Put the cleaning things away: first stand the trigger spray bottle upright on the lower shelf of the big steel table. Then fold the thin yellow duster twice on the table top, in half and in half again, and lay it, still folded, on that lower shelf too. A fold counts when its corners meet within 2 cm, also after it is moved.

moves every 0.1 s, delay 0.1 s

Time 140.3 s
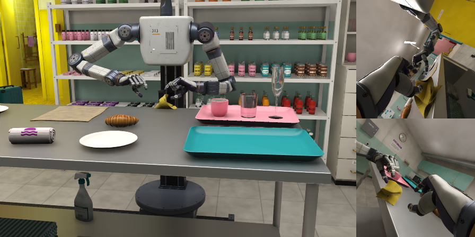C514 R457573703556567451550426456024t515519624i515575626m507543574r490541566l478539559e355544788 L489576706418550473557577470024t514480624i515426625m506457574r490460566l479461560e574577783

L490507497
L494503498
hold
L500500500
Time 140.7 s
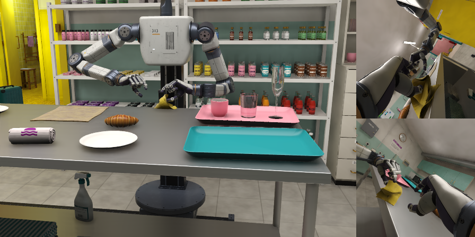C514 R457573703556567451550426456024t515519624i515575626m507543574r490541566l478539559e355544788 L485579705417549473556577469024t514480624i515426625m506457574r490460566l479461560e571579781

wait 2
Lt501496500i500503500
hold
Li500503500
Lt500496500i500503500
Li500503500
Lt500497500i500503500
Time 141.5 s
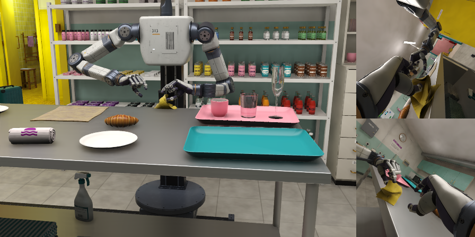C514 R457573703556567451550426456024t515519624i515575626m507543574r490541566l478539559e355544788 L486579705418550473556577469017t515475624i515430625m506457574r490460566l479461560e571579781

Lt500496500i500503500
Li500503500
Lt500496500i500503500
Lt500496500i500503500
Li500503500
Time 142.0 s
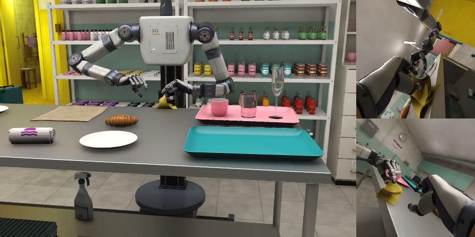C514 R457573703556567451550426456024t515519624i515575626m507543574r490541566l478539559e355544788 L486579705418550473556577469010t515470624i516434625m506457574r490460566l479461560e571579781

Lt500497500i500498500
Lt499496500i499498500
hold
Lt500496500i500499500
Lt500496500i500499500
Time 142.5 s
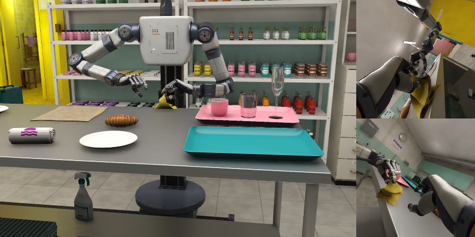C514 R457573703556567451550426456024t515519624i515575626m507543574r490541566l478539559e355544788 L486579705418550473556577469005t515465624i515433625m506456574r490460566l479461560e571579781

Lt500496500
Lt500496500i500499500
Lt500496500
Lt500496500
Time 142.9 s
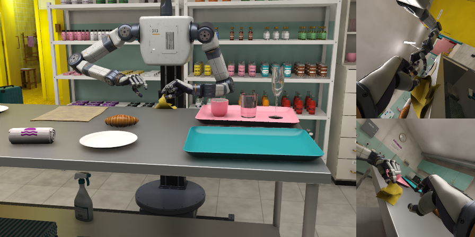C514 R457573703556567451550426456024t515519624i515575626m507543574r490541566l478539559e355544788 L486579705418550473556577469001t515461624i515433625m506456574r490460566l479461560e571579781

Lt500495500i500499500
Lt500495500
hold
hold
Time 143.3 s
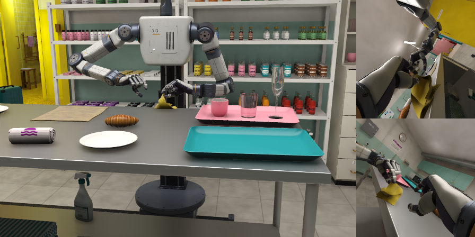C514 R457573703556567451550426456024t515519624i515575626m507543574r490541566l478539559e355544788 L486579705418550473556577469000t515456625i516432625m506456574r490460566l479461560e571579781

Lt501489495i501513497m500500498r500500499l500499499
Lt503477487i503525491m500500497r500500497l500500497
Lt504470481i505532486m500500497l501500497
Lm500500497r500500497l501500497
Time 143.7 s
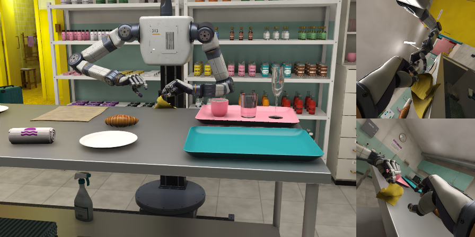C514 R457573703556567451550426456024t515519624i515575626m507543574r490541566l478539559e355544788 L486579705418550473556577469000t515451623i515437624m506457573r490460565l479461558e571579781

Lm500500497r500500497l501499497
Lm500500497
Lm500500497r500500497l500500498
Lm500500497r500499497l500500498
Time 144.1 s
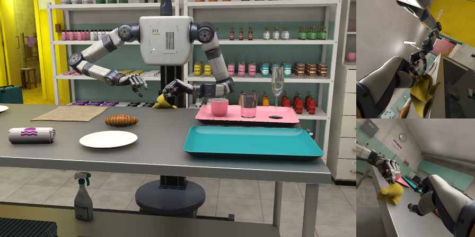C514 R457573703556567451550426456024t515519624i515575626m507543574r490541566l478539559e355544788 L486579705418550473556577469000t516452623i516438624m506456569r490460561l479460555e571579781

Lm500500497l500500498
Lm500500497r500499498l500499498
Lm500500497r500499498
Lm500499498l500499499
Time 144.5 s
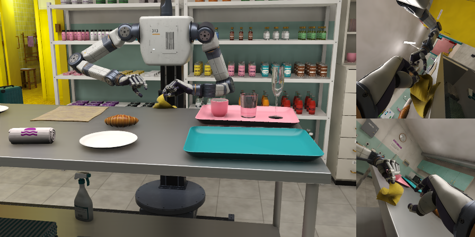C514 R457573703556567451550426456024t515519624i515575626m507543574r490541566l478539559e355544788 L486579705418550473556577469000t516451623i516438624m507456565r490459558l479460552e571579781

Lt503470483r500499499l500499499
Lm500499499r499499499
hold
Li505529486r500499499
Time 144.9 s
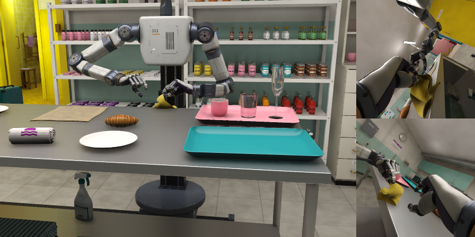C514 R457573703556567451550426456024t515519624i515575626m507543574r490541566l478539559e355544788 L486579705418550473556577469000t516451623i516437624m507455563r490458556l478459551e571579781

hold
Lt503470483
Li506530486
Lt504469482
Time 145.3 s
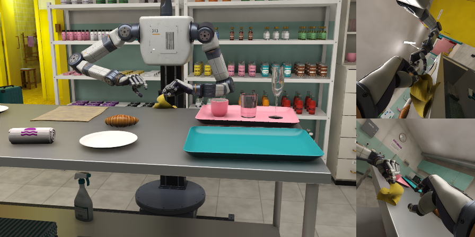C514 R457573703556567451550426456024t515519624i515575626m507543574r490541566l478539559e355544788 L486579705418550473556577469000t516451623i515437624m507455562r490457556l478458551e571579781

hold
hold
hold
hold
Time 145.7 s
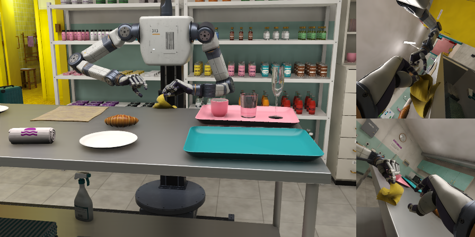C514 R457573703556567451550426456024t515519624i515575626m507543574r490541566l478539559e355544788 L486579705418550473556577469000t516450623i515437624m507455562r490457556l478459551e571579781

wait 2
L500499500
L500495498
L499490496
L499485495
L499481493501499499500
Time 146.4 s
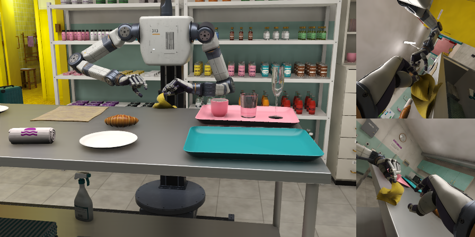C514 R457573703556567451550426456024t515519624i515575626m507543574r490541566l478539559e355544788 L485577704418550473556577469000t516450623i515437624m507455562r490457556l478459551e571579780

L498478490504497498500
L497477487506495498500
L497479486508494497500
L497480485510493497500
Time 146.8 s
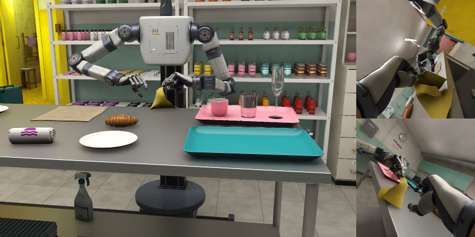C514 R457573703556567451550426456024t515519624i515575626m507543574r490541566l478539559e355544788 L485568700420553472559577475000t516450623i515437624m507455562r490457556l478459551e573580775

L497482486510493497500
L498485489508493497500
L498488492506495498500
L499491494505496499500
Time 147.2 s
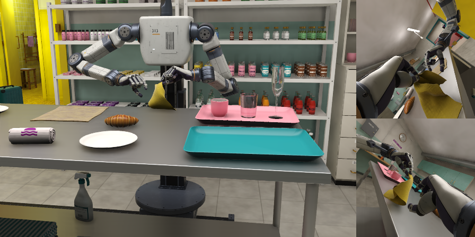C514 R457573703556567451550426456024t515519624i515575626m507543574r490541566l478539559e355544788 L484561695425560472564576491000t516450623i515437624m507455562r490457556l478459551e575579768

L499496496
hold
hold
hold
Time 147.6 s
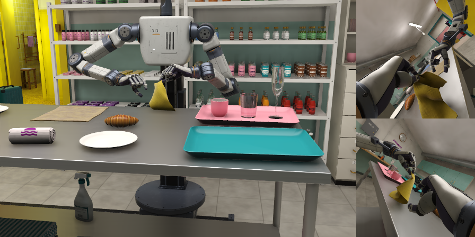C514 R457573703556567451550426456024t515519624i515575626m507543574r490541566l478539559e355544788 L484559693426562473565576497000t516450623i515437624m507455562r490457556l478459551e575579766

hold
hold
hold
hold
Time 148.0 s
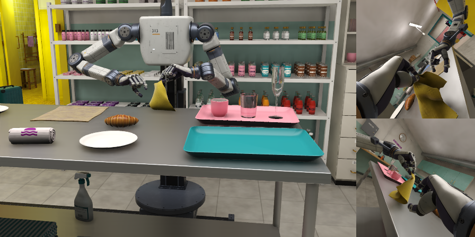C514 R457573703556567451550426456024t515519624i515575626m507543574r490541566l478539559e355544788 L484559693426562472565576497000t516450623i515437624m507455562r490457556l478459551e575579766

hold
R495496498503501499500t500495500i500505500 L500497497503498500500
R489492496507502498500 L500494494507496500500
R484488495511503498500e510512522 L500491492511494501500
R480485494514503497500e510511521 L499490490513493501500
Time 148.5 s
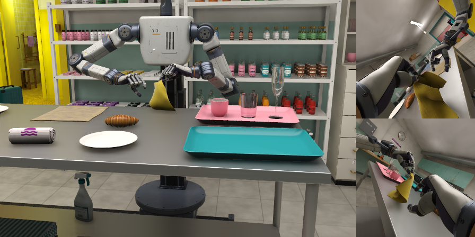C514 R455571702556568453549427452030t515516624i515578626m507543574r490541566l478539559e355544790 L484558692427563473565576502000t516450623i515437624m507455562r490457556l478459551e575579765

R476483493516504496500e503501512 L499488489515492501500
R476482491516505496500 L499487487517491501500
R478483489516505495500 L499488486517490501500
R482483487515505493500 L499487486517490501500
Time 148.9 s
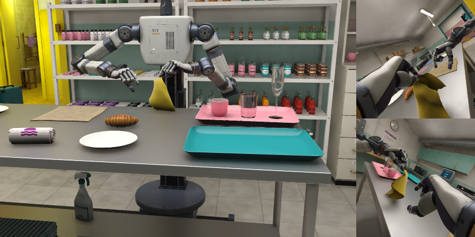C514 R446565699557575466543438435032t515514624i515579626m507543574r490541566l478539559e357546795 L484553688428566479561575525000t516450623i515437624m507455562r490457556l478459551e574579760

R485484486515506492500 L499487487517490501500
R488484485514506491500 L499487488517490501500
R490485484513506490500 L499488488517491501500
R491485483513507490500 L499488487517491501500
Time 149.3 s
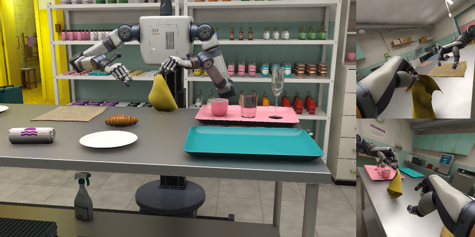C514 R440558694562575478531450419032t515514624i515579626m507543574r490541566l478539559e355544791 L484548682429569485554567551000t517450623i515437625m507455562r490457556l478459551e569581754

R491485483513507490500 L499488486517490501500
R491486485513506491500 L499488487516491501500
R492488487511505492500 L499489490514492501500
R493490488509505493500 L500491491512493501500
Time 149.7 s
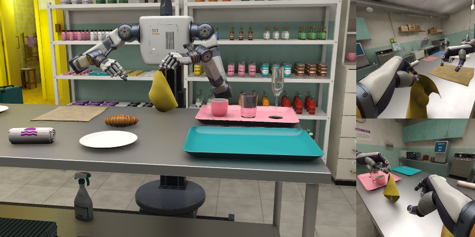C514 R437552688570570486518463409032t515514624i515579626m507543574r490541566l478539559e356545785 L483543677429570493545554571000t517450623i515437625m507455562r490457556l478459551e562581746

R495492491507504494500 L500493493509495500500
R496494494506503496500 L500495495507497500500
R498496497 L499497497504498500500
R500499499
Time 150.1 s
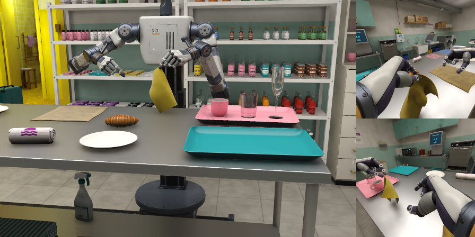C514 R435548684575565489510473404032t515514624i515579626m507543574r490541566l478539559e356545781 L483540674428570497538543582000t517450623i515437625m507455562r490457556l478459551e559580740

hold
hold
hold
hold
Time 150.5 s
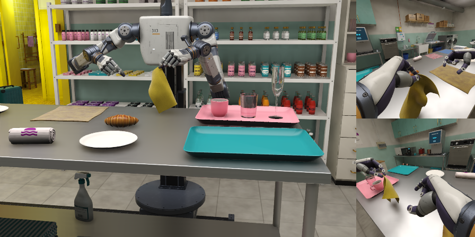C514 R435548683575565490509474404032t515514624i515579626m507543574r490541566l478539559e356545781 L483540674428570497538542583000t517450623i515437625m507455562r490457556l478459551e558580739

hold
hold
hold
hold
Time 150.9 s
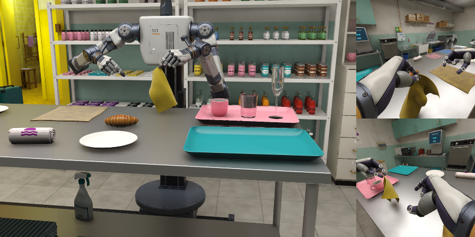C514 R435548683575565490509474404032t515514624i515579626m507543574r490541566l478539559e356545781 L483540674428570497538542582000t517450623i515437625m507455562r490457556l478459551e558580739

hold
hold
hold
hold
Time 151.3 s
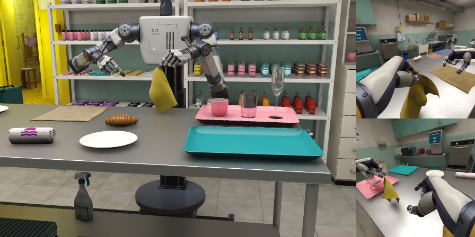C514 R435548683575565490509474404032t515514624i515579626m507543574r490541566l478539559e356545781 L483540674428570497538542582000t517450623i515437625m507455562r490457556l478459551e558580739

hold
R502500497501502499500 L500500498500497500500
R505500493502505497500 L501499496500493500500
R508499490502508496500 L501499493500488500500
R509499488502509495500 L501499491500485500500
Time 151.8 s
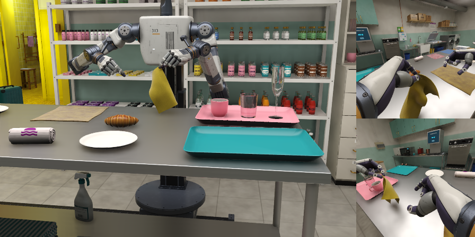C514 R435548682576564488506475403032t515514624i515579626m507543574r490541566l478539559e357547780 L483540673428570494534542584000t517450623i515437625m507455562r490457556l478459551e557580739

R511499487502510495500 L500498490500484500500e487504503
R511500486503511495500 L500497490500483500500e492501499
R512500485503511495500 L500497489500482500500e495500497
R512499485503511494500 L501497489500481500500e495499495
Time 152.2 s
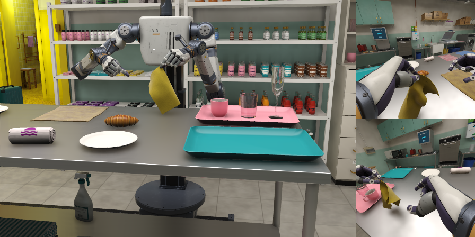C514 R440547677578559480491479403032t515514624i515579626m507543574r490541566l478539559e363555775 L484539669431570479515542590000t517450623i515437625m507455562r490457556l478459551e553582741

R512499485503512494500 L500498489500481500500e493499494
R512498485503512495500 L500498490500482500500e491498492
R512499486502511495500 L500498490500482500500e490498490
R512499486502511495500 L500497489500482500500e489497488
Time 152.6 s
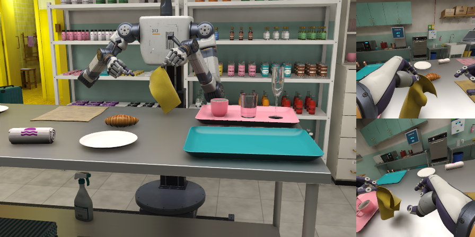C514 R445546670578554470473485405032t515514624i515579626m507543574r490541566l478539559e374565770 L484538664439570462491542590000t517450623i515437624m507455562r490457556l478459551e550581738

R512500486503511494500 L500497488500482500500e488495485
R512499485503511494500 L500498488500482499500e488494483
R512500485503511495500 L500498489500482499500e489492482
R512499486503511495500 L499497490500482500500e490491480
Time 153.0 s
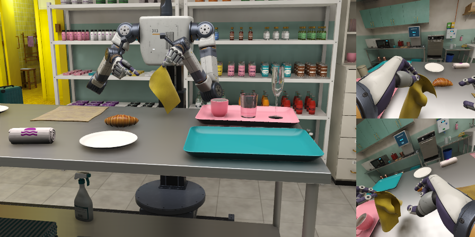C514 R450546664577549460458492410032t515514624i515579626m507543574r490541566l478539559e387573764 L485537658451570447468542585000t517450623i515437624m507455562r490457556l478459551e546580732

R511499488502510496500 L499497491500485500500e492490479
R509500489502508496500 L499498492500487500500e495490480
R507500491502506497500 L500499493500490500500e494493487
R505499494501505498500 L500499495500493499500e493496494
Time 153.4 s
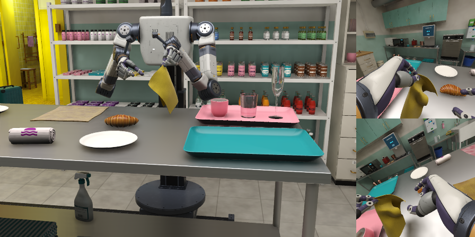C514 R455546659574546451445498416032t515514624i515579626m507543574r490541566l478539559e400577759 L485536654464569438450542576000t518450623i515437624m507455562r490457556l478459551e542575724

Le495499498
L500500500500499500500
L500500500
hold
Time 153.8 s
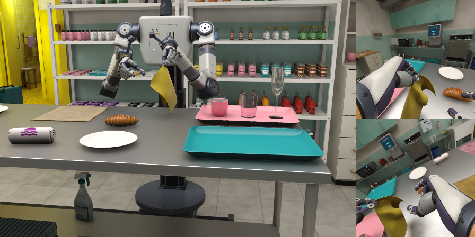C514 R456545657572545448442500419032t515514624i515579626m507543574r490541566l478539559e403578757 L486536653468570436445542572000t518450623i515437624m507455562r490457556l478459551e541574722

hold
hold
R500500500
hold
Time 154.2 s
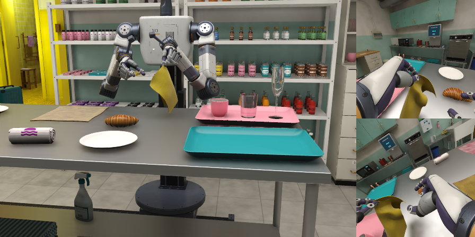C514 R456545657572545448442500419032t515514624i515579626m507543574r490541566l478539559e403578757 L486536653468570436445542572000t518450623i515437624m507455562r490457556l478459551e540574722

hold
hold
hold
hold
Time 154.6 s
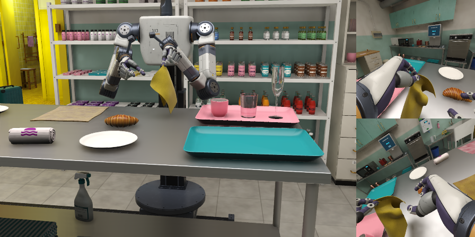C514 R456545657572545448442500419032t515514624i515579626m507543574r490541566l478539559e403578757 L486536653468570436445542572000t518450623i515437624m507455562r490457556l478459551e540574722

hold
hold
hold
hold
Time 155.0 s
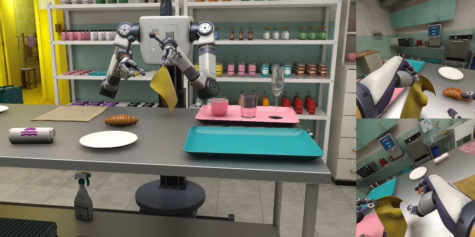C514 R456545657572545448442500419032t515514624i515579626m507543574r490541566l478539559e403578757 L486536653468570436445542572000t518450623i515437624m507455562r490457556l478459551e540574722

hold
hold
hold
hold
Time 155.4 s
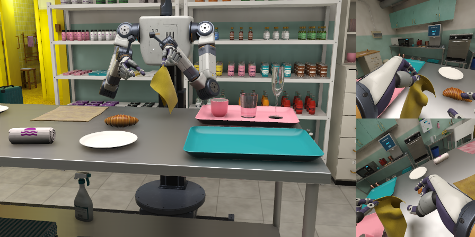C514 R456545657572545448442500419032t515514624i515579626m507543574r490541566l478539559e403578757 L486536653468570436445542572000t518450623i515437624m507455562r490457556l478459551e540574722

R505503496500499499500t500506500i500495500
R510506491499499497500
R515510487497498496500i500495500
R518512484497497495500t500507499i500493499r500500499l501500500
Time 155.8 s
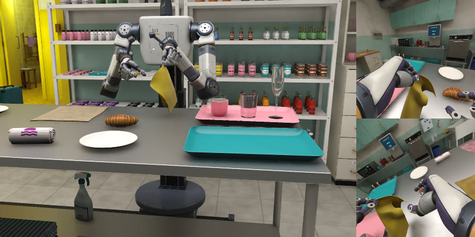C514 R458546655574544449443500418026t515518624i515576626m507543574r490541566l478539559e405578757 L486536653468570436445542572000t518450623i515437624m507455562r490457556l478459551e540574722

R520513483497497496500t500499500i500498500r500499500e502499494
R521512483497498496500t500499500e499496490
R519510484i500502500e499495489
R517508487e500495488
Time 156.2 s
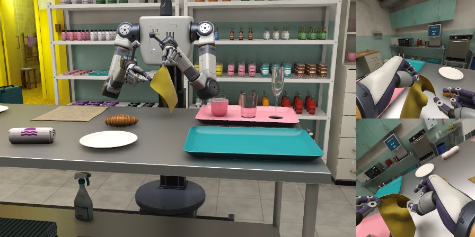C514 R467551649578537450446500416022t515521624i515572626m507543574r490540566l479539559e407578755 L486536653468570436445542572000t518450623i515437624m507455562r490457556l478459551e540575722

R514506491r500501500
R510505494
R505502497
R501501498
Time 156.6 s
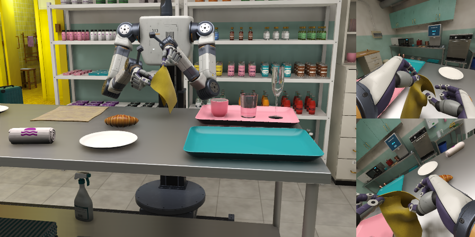C514 R473554645579536450446500416023t515520624i515573625m507543574r490540566l479539559e409577751 L486536653468570436445542572000t518450623i515437624m507455562r490457556l478459551e540574722

hold
R500500500
hold
hold
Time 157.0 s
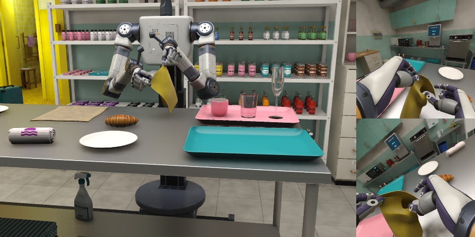C514 R473554644578536450446500416023t515520624i515573625m507543574r490540566l479539559e409577751 L486536653468570436445542572000t518450623i515437624m507455562r490457556l478459551e540574722

hold
hold
hold
Rt500505500i500496500
hold
